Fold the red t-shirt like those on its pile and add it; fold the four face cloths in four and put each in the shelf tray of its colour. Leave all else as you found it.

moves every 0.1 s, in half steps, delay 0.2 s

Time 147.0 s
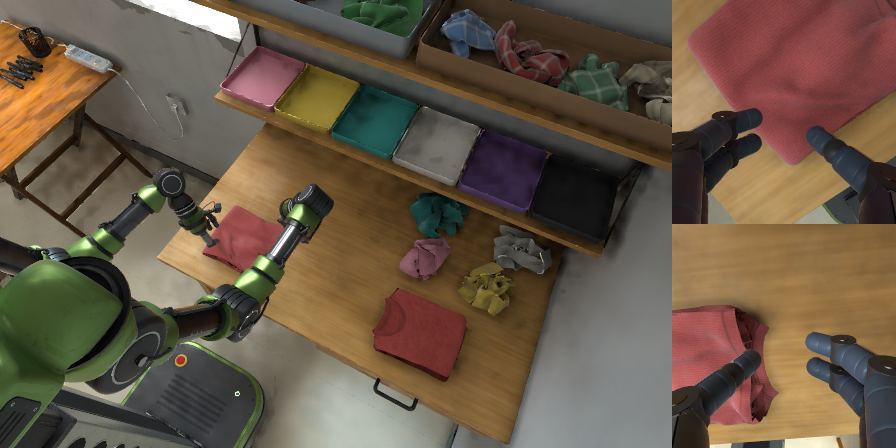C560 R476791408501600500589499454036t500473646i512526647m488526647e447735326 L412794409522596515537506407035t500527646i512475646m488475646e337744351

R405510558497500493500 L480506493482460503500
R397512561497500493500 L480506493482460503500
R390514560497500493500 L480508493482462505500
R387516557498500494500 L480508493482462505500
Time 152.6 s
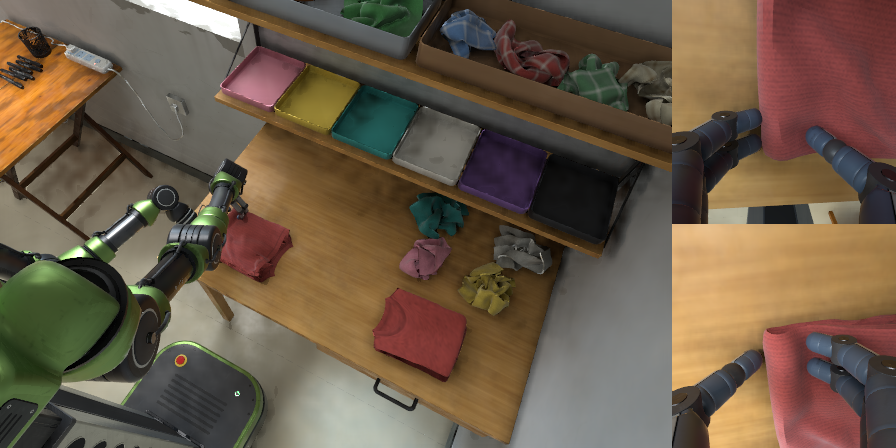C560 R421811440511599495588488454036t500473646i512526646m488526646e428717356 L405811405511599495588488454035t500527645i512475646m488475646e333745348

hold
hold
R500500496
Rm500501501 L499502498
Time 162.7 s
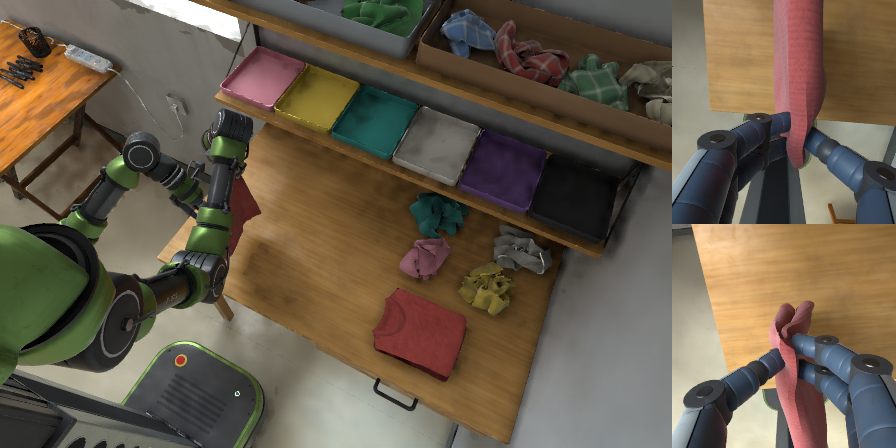C560 R432743431503600506589500453003t500494644i512514646m488513646e433711336 L416743396503600506589500454004t500521644i512500645m488500645e339723350

hold
hold
hold
hold
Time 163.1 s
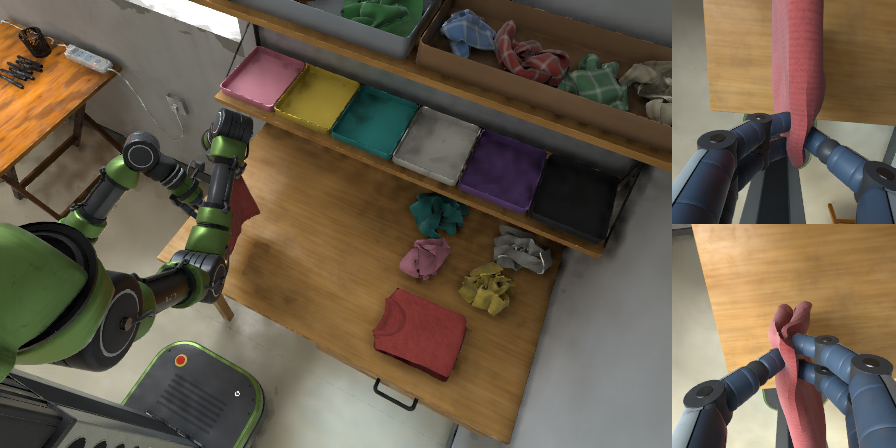C560 R432744431503600506589500454003t500494644i512514646m488513646e433711336 L416743396503600506589500454004t500521644i512500645m488500645e339723350

B500499500
B500495500
B500487500
B500478500
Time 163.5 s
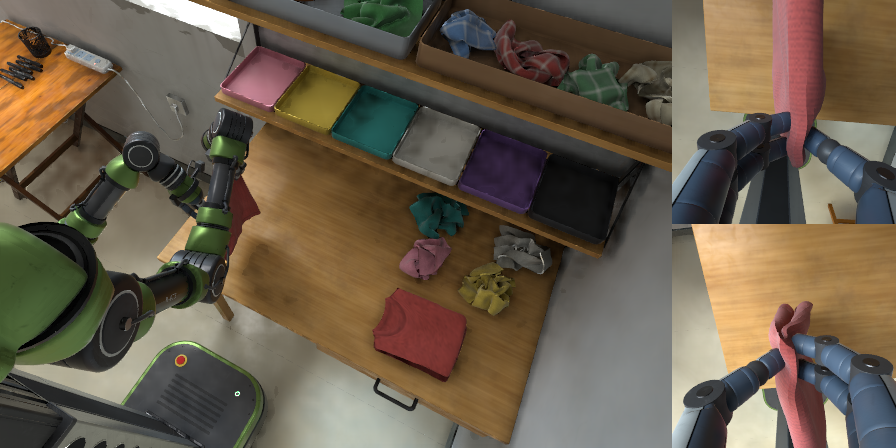C560 R433743430503600506589500454003t500494644i512514646m488513646e433711336 L416743396503600506589500454004t500521644i512500645m488500645e339723350

R506498493503500501500 B500470500
R508498493 B500463500
B500456500
B500449500
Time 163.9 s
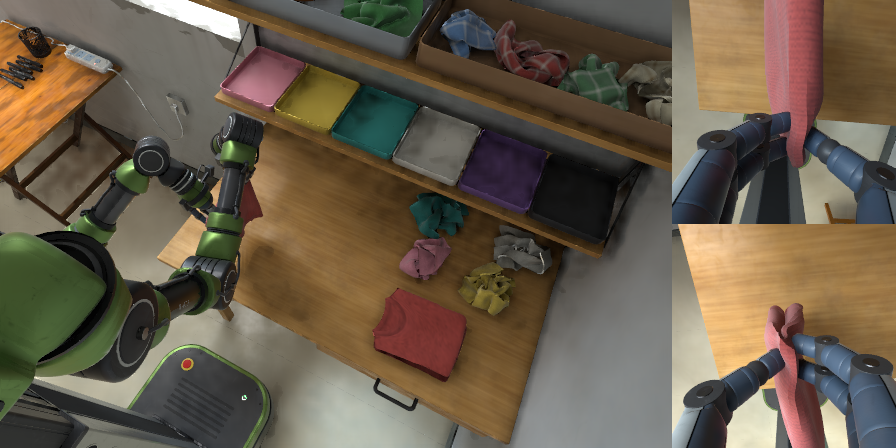C560 R441743426503600507589500454003t500494644i512514646m488513646e440711333 L425743392503600506589500454004t500521644i512500645m488500645e346723346

B500443500
B500438500
B500435500
B500432500
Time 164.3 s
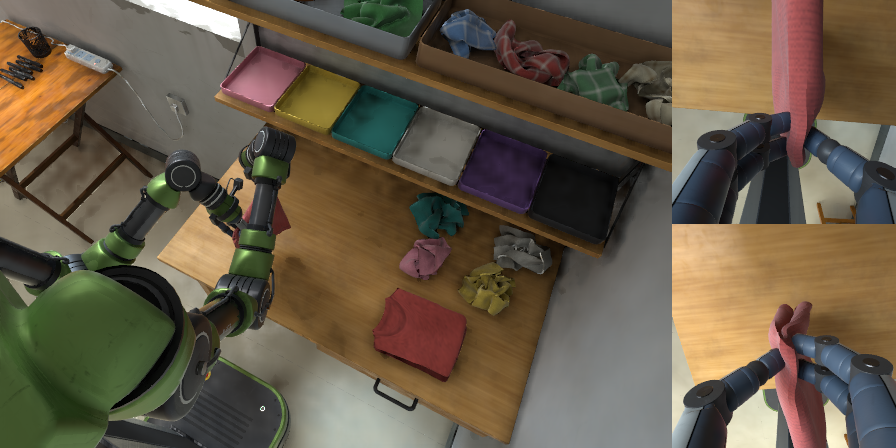C560 R460743416503600507589500454003t500494644i512514646m488513646e458711323 L444743382503600506589500454004t500521644i512500645m488500645e364723337

B500430500
B500428500
B500428499
B500429499
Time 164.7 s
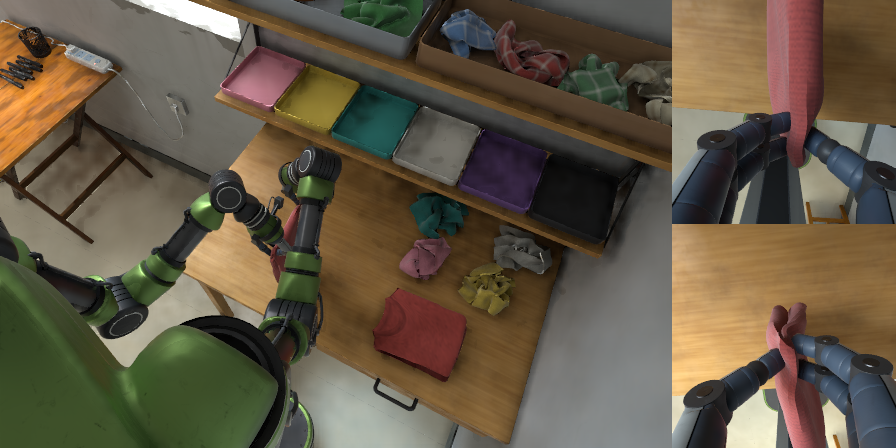C560 R486743403503600507589501454003t500494644i512514646m488513646e483711310 L470743368503600506589500454004t500521644i512500645m488500645e389723324

B500432500
B500435500
B500439500
B500443500
